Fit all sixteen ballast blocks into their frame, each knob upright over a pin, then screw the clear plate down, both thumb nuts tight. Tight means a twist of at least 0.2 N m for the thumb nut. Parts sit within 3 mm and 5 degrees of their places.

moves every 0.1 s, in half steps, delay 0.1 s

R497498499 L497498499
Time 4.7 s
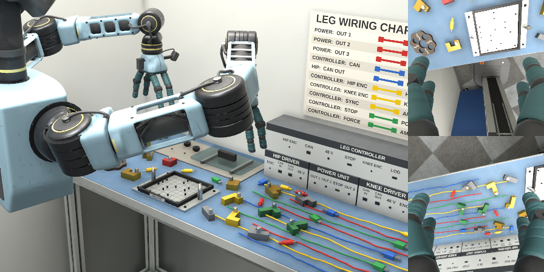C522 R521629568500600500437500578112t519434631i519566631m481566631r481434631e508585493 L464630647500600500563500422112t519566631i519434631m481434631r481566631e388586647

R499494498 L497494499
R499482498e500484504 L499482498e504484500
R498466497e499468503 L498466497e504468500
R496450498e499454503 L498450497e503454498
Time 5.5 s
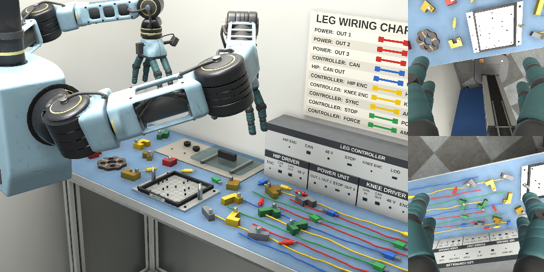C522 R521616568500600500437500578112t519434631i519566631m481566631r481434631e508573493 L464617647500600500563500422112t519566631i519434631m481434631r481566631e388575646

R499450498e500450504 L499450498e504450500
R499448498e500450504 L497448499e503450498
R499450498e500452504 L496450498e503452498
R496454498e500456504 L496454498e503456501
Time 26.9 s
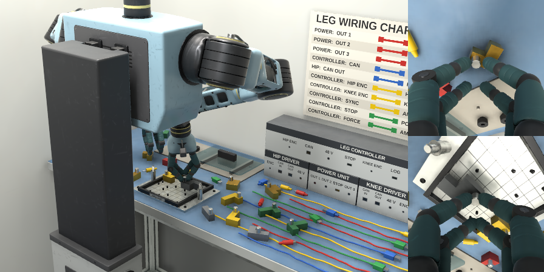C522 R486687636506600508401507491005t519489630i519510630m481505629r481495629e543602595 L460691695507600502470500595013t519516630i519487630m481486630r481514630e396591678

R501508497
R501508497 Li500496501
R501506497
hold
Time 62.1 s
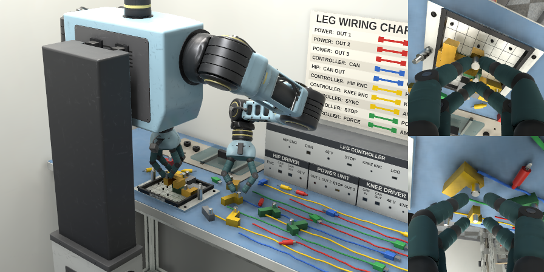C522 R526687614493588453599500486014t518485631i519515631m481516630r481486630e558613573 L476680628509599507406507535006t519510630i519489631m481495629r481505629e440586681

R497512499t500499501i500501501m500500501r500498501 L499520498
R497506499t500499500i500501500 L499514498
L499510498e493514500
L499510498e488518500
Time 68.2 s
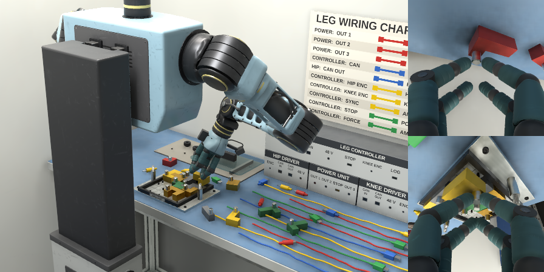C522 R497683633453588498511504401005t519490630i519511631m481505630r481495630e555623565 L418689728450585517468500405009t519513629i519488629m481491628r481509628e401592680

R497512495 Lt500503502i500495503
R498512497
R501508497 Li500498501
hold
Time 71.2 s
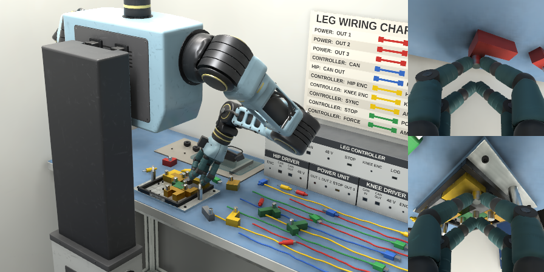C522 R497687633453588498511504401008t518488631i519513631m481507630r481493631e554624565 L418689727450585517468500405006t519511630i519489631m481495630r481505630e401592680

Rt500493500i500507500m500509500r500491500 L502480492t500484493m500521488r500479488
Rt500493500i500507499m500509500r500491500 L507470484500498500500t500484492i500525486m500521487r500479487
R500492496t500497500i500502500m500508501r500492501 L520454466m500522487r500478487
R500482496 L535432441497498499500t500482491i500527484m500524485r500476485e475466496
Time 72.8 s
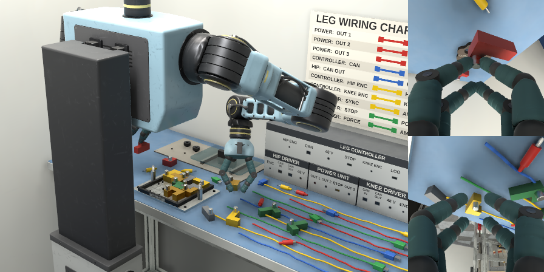C522 R528682604503591459599502513019t519482631i519518631m481518631r481482631e566609564 L452670670452587512471497404005t519511630i519490630m481495629r481505629e413589683

R589500430502372499500 L566498386496498498500
R587500431502372499500 L566500386496498498500
R585498435503372501500 L563506390496498498500
R581498437501372502500 L560522396496498498500
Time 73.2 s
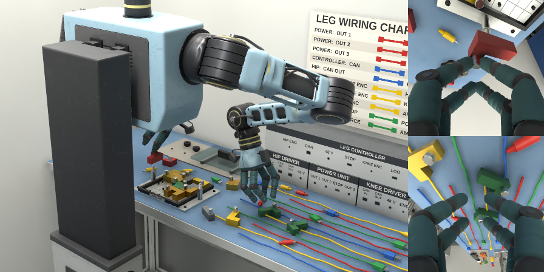C522 R547682591533592480552501586019t519482631i519518631m481518631r481482631e574600553 L465671648453588510472496404005t519511630i519490630m481495629r481505629e429595681

R578500439501376502500 L550532414
R573504442499380503500 L535534441
R558508453499396503500 L518528467
R540512465499422503500 L505516485
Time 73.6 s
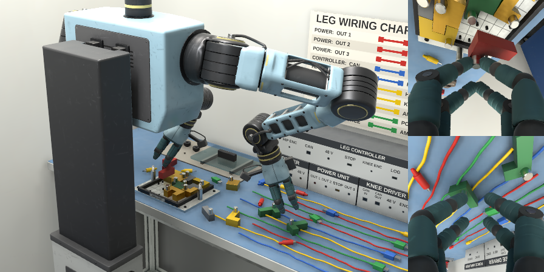C522 R560683582536593506484500599019t519482631i519518631m481518631r481482631e578590531 L471677638453588510472496404005t519511630i519490630m481495629r481505629e440602677

R523512480500452500500
R510508490500478500500
hold
L497498499499500498500
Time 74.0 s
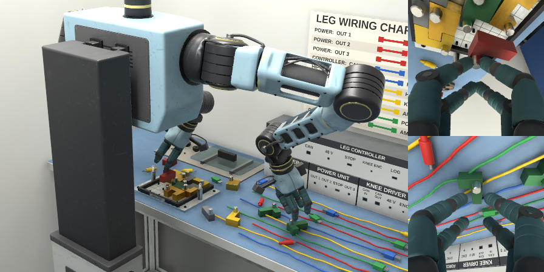C522 R562685580534593511469500595019t519482631i519518631m481518631r481482631e576588523 L471677638453588509472495404005t519511630i519490630m481495629r481505629e440602676

R497500499500500500500
hold
R497504499t500501500i500496499m500496499r500504499 L497500499499502498500
R497514499t500505499i500491497m500491497r500510497 L493504500500508496500
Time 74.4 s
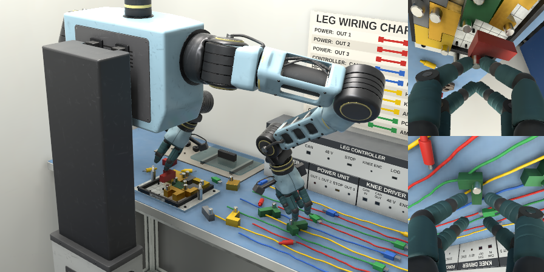C522 R562685580534593511469500595018t518483631i519517631m481517631r481483631e576588523 L471677638454588509472495404005t519511630i519490630m481495629r481505629e440602677

R498522501t500502500i500496499m500496499r500504499 L493510500501510495500
R497524502t500505498i500492497m500492497r500508497 L494518501
R496518500t500498501i500504502m500504502r500496502 L496522500
Rt500498501r500495502 L497520499
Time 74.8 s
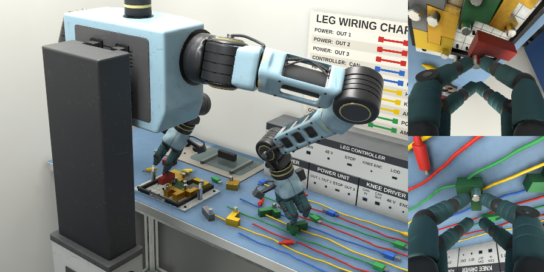C522 R562689581534593511469500595011t518485630i519513630m481512630r481489630e577590526 L470681638456589512468497405005t519511630i519490630m481495629r481505629e439603676

Ri500506502r500494502 L499514498
Ri500503501 L499510498
Ri500501500 L500512500
Rm500501500 L500516500
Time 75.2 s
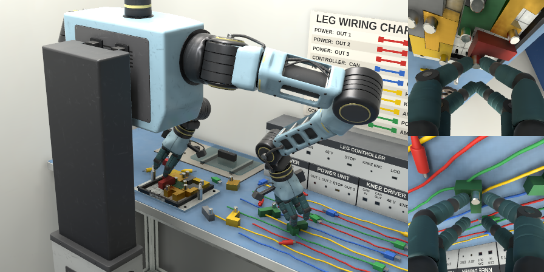C522 R562690580534593511469500595016t518485631i519517631m481516631r481484631e577590526 L471683638456589512468497405005t519511630i519490630m481495629r481505629e440604676

Rt500499501 L502518499500498500500
Rt500498501 L502516499
L499514498
L497510499
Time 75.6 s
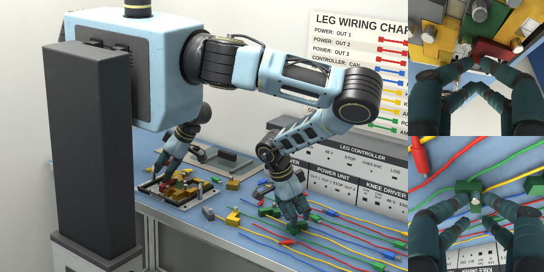C522 R562690581534593511469500595016t518484631i519516631m481516631r481484631e577590526 L471687638455589511469497405005t519511630i519490630m481495629r481505629e441606675

L497506499
L499502498
hold
hold
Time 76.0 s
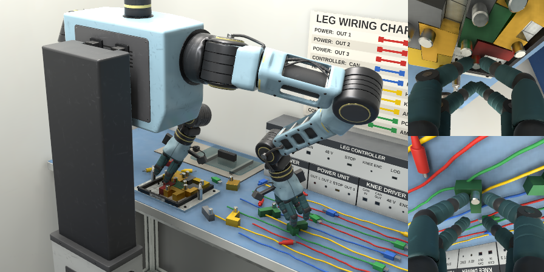C522 R561690581534593511469500595016t518484631i519516631m481516631r481484631e577590526 L471687638456589511469497405005t519511630i519490630m481495629r481505629e441606674

hold
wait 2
Rt501498500 L497500502
hold
hold
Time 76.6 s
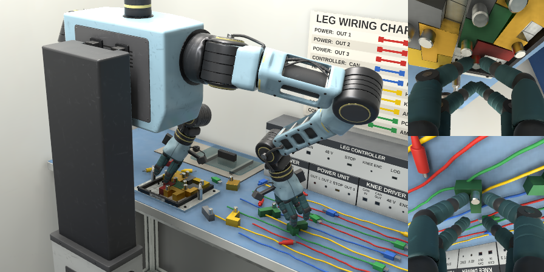C522 R562690580534593511469500595016t519484631i519516631m481516631r481484631e577590526 L471688638456589511469497405005t519511630i519490630m481495629r481505629e440606675

hold
R499500498500498500500t500503501i500495500m500494500r500505500 Lt500484492i500525485m500522486r500478486
R499500498501496502500t499504500 Lt500495498i500509496m500508496r500492496
R500502500t499505500i500495500m500494500r500505500 Lt500501500i500499500m500499500r500501500
R500502500502500499500t500506500i500499500m500494500r500505500 Lt500503500i500497500m500497500r500503500
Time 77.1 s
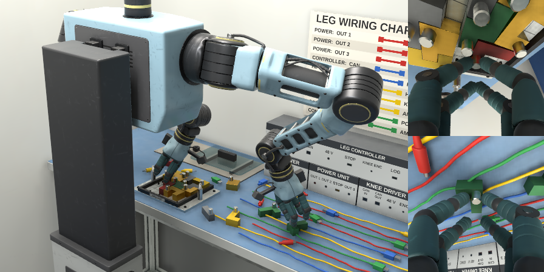C522 R562690580533594512467500595010t518487631i519513631m481511631r481488631e577590525 L471687638456589511469497405008t519512630i519488631m481494630r481506630e440606675

Rt500505500m500494500r500505500 Lt500505500i500495500m500495500r500505500
Rt500499500m500494500r500505500 L497498499t500507500i500494500m500491500r500509500
Rt500502499i500497499m500498499r500502499 L497486499t500504501m500491501r500509501
Rt500510496i500484493m500487493r500513493 L495474503i500498500
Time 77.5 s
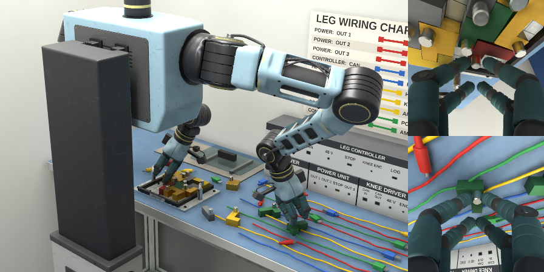C522 R562690580534593512468500595009t518488631i519514632m481506632r481492632e577590525 L471687638456589511469497405020t519518631i519483631m481486630r481514630e440606675

Rt500518491i500472485m500476484r500525484 L482456517500502500500m500496501r500504501
Rt500523487i500466478m500469477r500531478 L461448536501504502500
Ri500467479m500470478r500530479 L433458564502506503500
R498500501500500500500t500521489m500471479 L408476585502510503500
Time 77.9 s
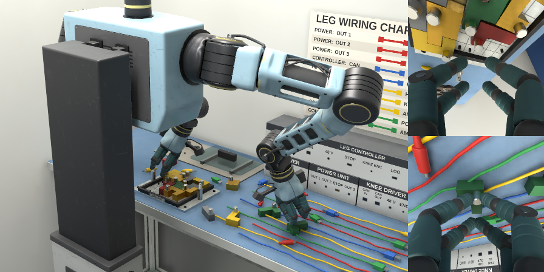C522 R562690580534593512468500595005t518491630i519512631m481504630r481494630e577590525 L465679644456589513467497406020t519518631i519482631m481483631r481517631e433600679

L392492601502510503500
L386498607505512504500
L384498608505512504500
Rt501519490i500470482m500474482r500526482 L386498607505512504500
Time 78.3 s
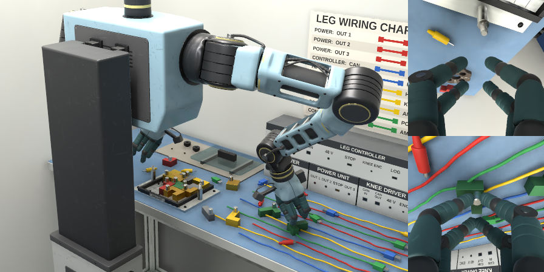C522 R562690580534593512468500595005t518491630i519512631m481504630r481494630e577590525 L449678661456588516461498408020t519518631i519482631m481482631r481518631e410592682

R500498500t501516493i500474486m500478486r500522487 L385498605503512505500
R500494500t500518491i500471483m500475483r500525484 L386500607505512504500
R499490498t500517492i500473485m500477485r500524486 L384500608505512504500
R497486499t500511495i500481491m500485491r500515492 L384502608506512506500
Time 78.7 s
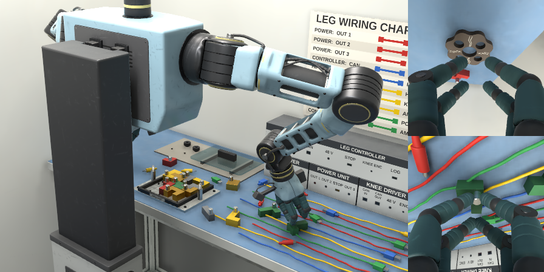C522 R562689581534593512468500595005t519491630i519512631m481504630r481494630e577590525 L426678683456587521454498411020t519518631i519482631m481482631r481518631e389586676

R494478501500504500500t500509496i500483492m500487493r500513493 L387514604506512506500
R487466505500510500500i500483493 L395528597505510504500
R468446516501528497500 L415534577504508502500
R443428528501548497500 L439532554504508502500
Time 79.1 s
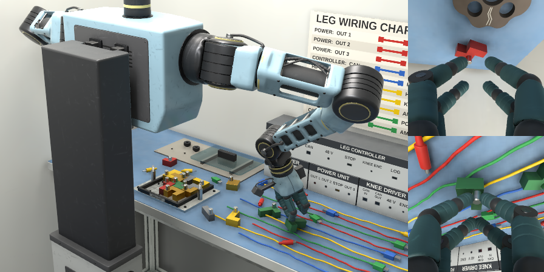C522 R560685581534593510472500596006t519490630i519512631m481505630r481494630e577589525 L410681699455586525449499414020t519518631i519482631m481482631r481518631e378584670

R418426542500570496500t500512495i500480490m500483491r500517491 L466522529
R402436550500582496500t500515493i500477487m500480488r500520488
R391458556498590497500t500517492i500474485m500477486r500523486
R387478556498592497500t500519491i500471483m500474483r500526484
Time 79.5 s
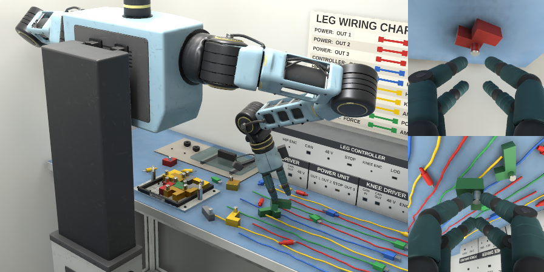C522 R546673589537593495514500599005t519490630i519512631m481505630r481494630e577594547 L404685705455585528447499415020t519518631i519482631m481482631r481518631e378584669

R384492555498592497500t500521489i500469480m500472480r500528481e442562640
R382496556498592497500t500521488i500467479m500471479r500529480e436534634
R383498558498592497500e432518622
R384498560496592498500e430504607
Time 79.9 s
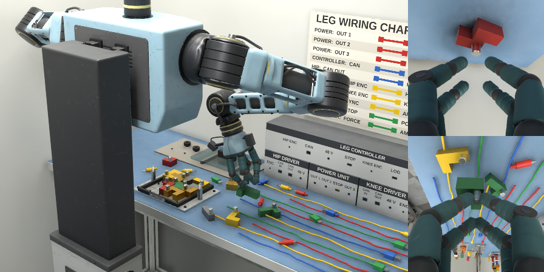C522 R526671599530591473566500575004t519491630i519512631m481504630r481495630e566602572 L404685705455585528447500415020t519518631i519482631m481482631r481518631e378584669

R384498560497592499500e430510586
R385498561498592501500
R385498561498592501500
R385498561498592501500
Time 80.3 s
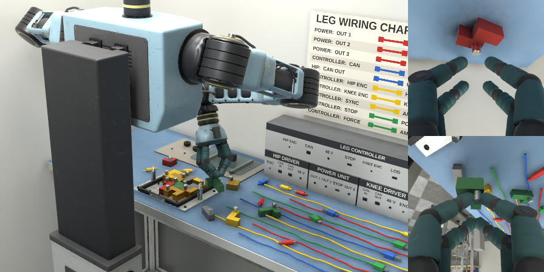C522 R505671610511590458596501527004t519491630i519512631m481504630r481495630e553605586 L404685705455585528447500415020t519518631i519482631m481482631r481518631e378584669

R386500563498592501500
R387502565498592501500
R392514565499590503500
R400526560499584503500
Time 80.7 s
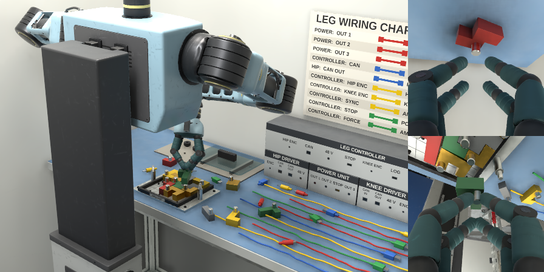C522 R481672624483588456593500464004t519491630i519512631m481504630r481495630e541611591 L404685705455585528447500415020t519518631i519482631m481482631r481518631e378584669

R423534547501568502500
R447532533503548501500
R473522518
hold
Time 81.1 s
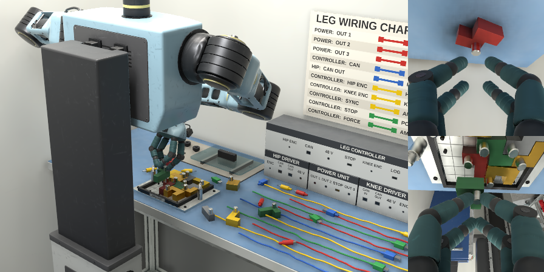C522 R469677631470588463578500437004t519491630i519512631m481504630r481495630e533615593 L404685705455585528447500415020t519518631i519482631m481482631r481518631e378584669

R500504500503504501500
Ri501467479
Ri501467479
Ri501467478
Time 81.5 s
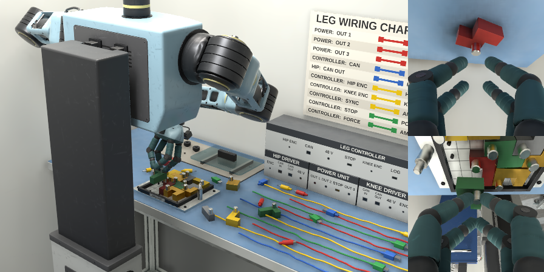C522 R469678632469588465576501435004t519491630i519512631m481504630r481495630e534615592 L404685705455585528447500415020t519518631i519482631m481482631r481518631e378584669

Rt499520489i501467478
Ri502467478 L501498497
Ri502467478 L502498496
Ri502467478
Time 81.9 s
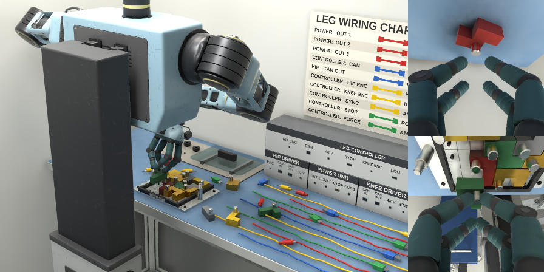C522 R469678632469588465576501435004t518491630i519512631m481504630r481495630e534615592 L404685705455585528447500415020t519518631i519482631m481482631r481518631e378584669

Ri502467478
Ri502467478
Ri502467478
Ri502467478
R501498497498498501500i502467478 L500502496t500497499i500503499m500503499r500496499
R499502498497494502500i502467478 L501512495503500501500t500493498i500509497m500509497r500491497
R497508499495494503500i502467478 L502520496t500497499i500503499m500503499r500497499
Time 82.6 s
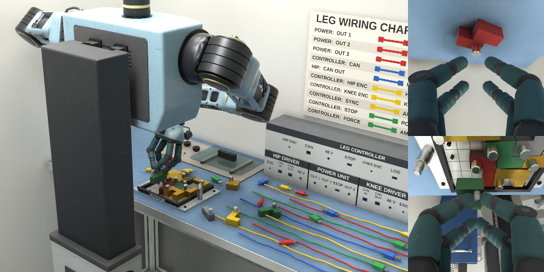C522 R469678632469588464577501436004t518491630i519512631m481504630r481495630e533615593 L405686704455585528447500415015t519515630i519485630m481485630r481514630e379585670

R499514498i502467478 L501522497t500495499i500507498m500508498r500493498
R499516498i502467478 L501516497t500502501i500497502m500496502r500504502
R501514497i502467478 Lt500503501m500496502
R501512497i502467478 Li500496502
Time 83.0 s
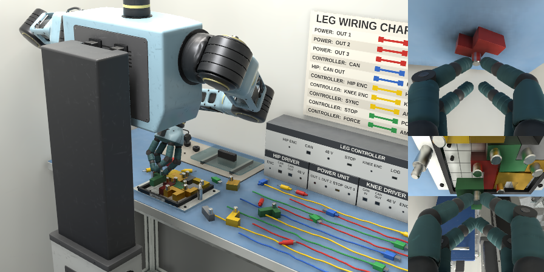C522 R468681632468587461578500437004t518491630i519512631m481504630r481495630e530616593 L405689705455584529447500415011t519514630i519487630m481488630r481512630e381586671

R501512497i502467478
R501510497i502467478 Lr500501500
Ri502467478
Ri502467478 Li500498500
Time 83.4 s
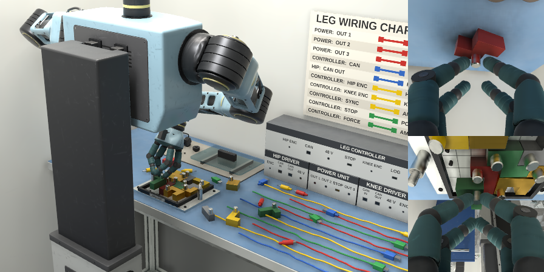C522 R468683632468587461578500437004t518491630i519512631m481504630r481495630e530616593 L405689704455585529447500415015t519516631i519485631m481484631r481516631e381586671

Ri502467478
Ri502467478
Ri502467478 Li500498501
R501500497i502467478 Lt500496500i500504500m500505500r500495500
R502504496i502467478 L501500497500498500500
R502508496498500501500i502467478 Lt500496500i500505500m500505500r500495500
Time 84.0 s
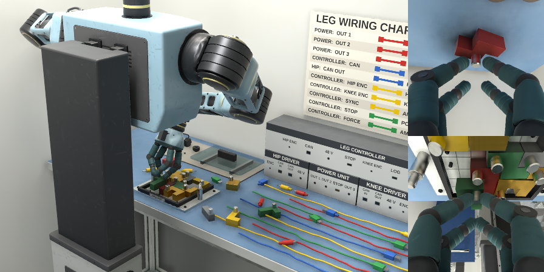C522 R469683632468587462578500437004t518491630i519512631m481504630r481495630e530616593 L405689704455585529447500415012t519513631i519486631m481487631r481513631e381586671

R502512496i502467478 Li500505500m500505500r500495500
R501510497i502467478 Lt500501500m500505500r500495500
Ri502467478 Li500503500m500505500r500495500
Ri502467478 Lt500499500i500501500m500503500
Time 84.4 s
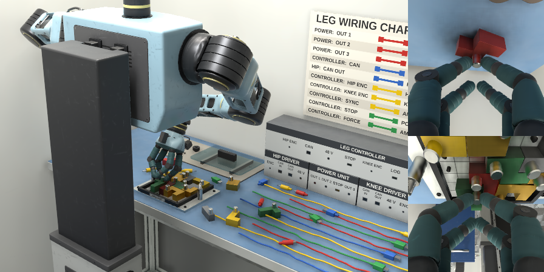C522 R469685632468586461577500437004t518491630i519512631m481504630r481495630e529617593 L405689705455585528448501415010t519514631i519488631m481493631r481507631e381586671

Ri502467478 L498502497t500490496i500513494m500512494r500488494
Ri502467478 Lt500481491i500525486m500523485r500477485
Ri502467478 Lt500477487i500532479m500531477r500470478
R498496497i502467478 Lt500478488m500530478
R498490497i502467478 Lt500479489m500529479
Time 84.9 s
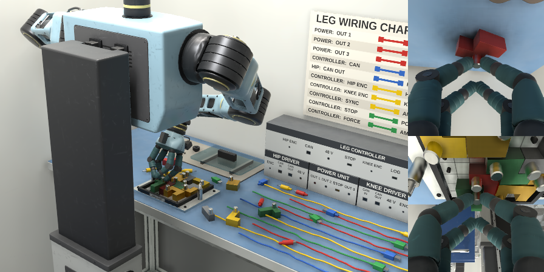C522 R469685632468586461577500437004t518491630i519512631m481504630r481495630e529617593 L405689705455585528448500415005t519511630i519490630m481495630r481505630e381586671

R500488496i502466478
R501490497i502467478
Ri502467478
Ri502467478
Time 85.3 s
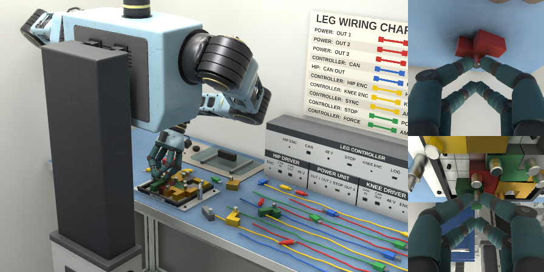C522 R469684632468586461578500437004t518491630i519512631m481504630r481495630e529617593 L405689705455585528448501415005t519511630i519490630m481495630r481505630e381586671

Ri502466478
Ri502466478
Ri502466478
R501500497502502499500i502466478
R501502497i502466478
R501508497i502466478
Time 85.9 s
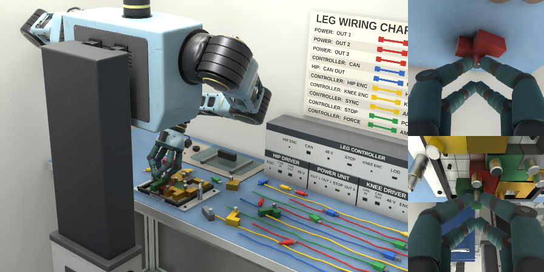C522 R469684632468587462577500436004t518491630i519512631m481504630r481495630e530617593 L405689705455585528448501415005t519511630i519490630m481495630r481505630e381586671

R501508497i502466478
Ri502466478
Ri502466478
Ri502466478
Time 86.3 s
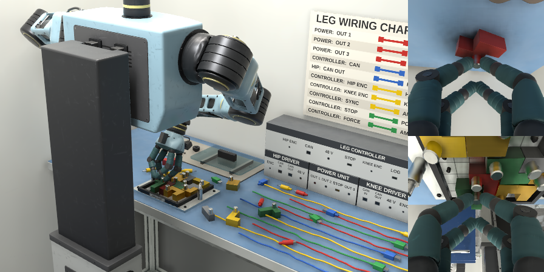C522 R469685632468587462577500436004t518491630i519512631m481504630r481495630e529617593 L405689705455585528448501415005t519511630i519490630m481495630r481505630e381586671

Ri501466478
Ri501466478
Ri501466478
Ri501466478
R501500497498500501500i501466478
R501502497i501466478
R499504498t500520490i501466478
R499506498i501466477
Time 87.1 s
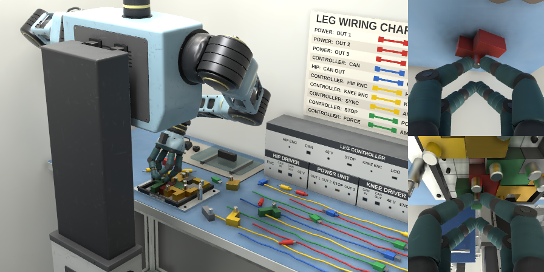C522 R469686632468586461577500436004t518491630i519512631m481504630r481495630e528617593 L405689705455585528448501415005t519511630i519490630m481495630r481505630e381586671

R501506497i501466477
Rt500520489i501467478
R501500497i501467478
Ri501467478
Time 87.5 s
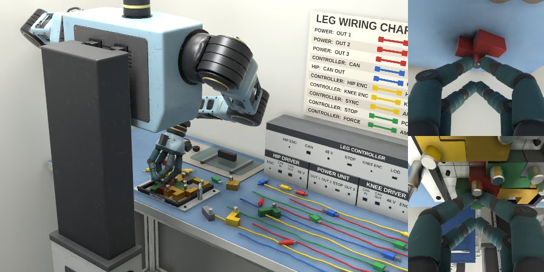C522 R469687632468586461577500436004t518491630i519511631m481504630r481495630e528617593 L405689705455585528448501415005t519511630i519490630m481495630r481505630e381586671

Ri501467478
Ri501467478
Rt500511495i501481491m500484491r500516491 L498498497
Rt500499500i500499500m500499500r500499500 L498496497
Rt500498500i500502500m500502500r500498500 L501486495498498501500t500481491i500528483m500526482r500475483
Rt500496500i500504500m500504500r500496500 L509474492498496501500t500487494i500520490m500518489r500482489
Rt500493500i500507500m500510500r500492500 L530456480500484500500t500491497i500514494m500513493r500488493
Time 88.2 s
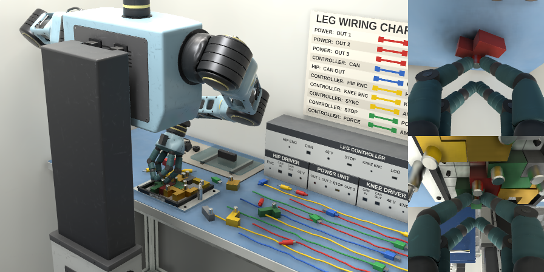C522 R469687632468586461577500436012t518487631i519515631m481508630r481491630e528617593 L405687704454585527449499414006t519511630i519490630m481495630r481505630e380585671

Ri500508499m500510500r500492500 L558436464500468500500
R501492495t500497500i500506500m500508501r500493501 L588430445499450498500t500489496i500517492m500515492r500486492
R502478496500502500500i500501500m500505501 L610444430499438498500t500487494i500520490m500518490r500482490
R513464490502512499500i500498500 L622464419499430498500t500485493i500523487m500521487r500479488
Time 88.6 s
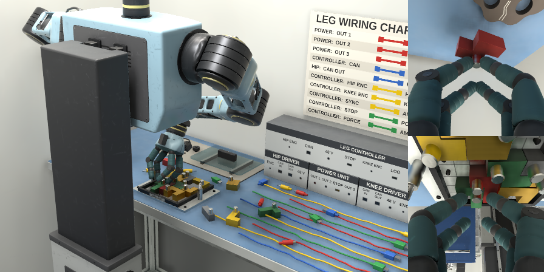C522 R469686632468586461577500436022t518482631i519521631m481516631r481484631e529617592 L418677696450585515472500404006t519512631i519490631m481495630r481506630e385585674

R530450476503528498500i500497500 L625484412497426499500t499483491i500526485m500524485r500476485
R557454455502554496500m500501500r500499500e614508430 L626492407496426498500t499481490i500529482m500526482r500474482
R585470435504582495500 L626496402498426497500t500479489i500532480m500529480r500471480
R605486421503602494500 L624496399500424496500m500529479
